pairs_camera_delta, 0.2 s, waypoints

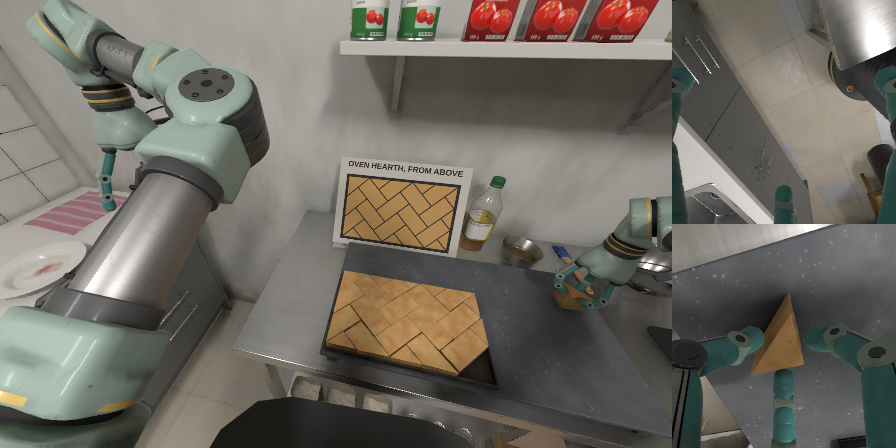R 607 174 608, 0 78 63, -84 34 -42, 37, tips 0 -27 147, 23 13 147, -23 13 147. L -364 -76 490, 0 78 63, 99 9 -11, 142, tips 0 82 147, 71 -41 147, -71 -41 147. Base. Camera 627, 0 -78 -63

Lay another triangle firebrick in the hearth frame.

R: position x=+0 y=+0 z=+0 grip=-9 thumb thumb_x=+0 thumb_y=+5 thumb_z=+0 index index_x=-4 index_y=-3 index_z=+0 middle middle_x=+5 middle_y=-2 middle_z=+0 | L: position x=-1 y=+0 z=+0 rotation rx=+0.0 ry=+0.1 rz=+0.0 | base forward=+0 left=+0 turn_left=-0.1
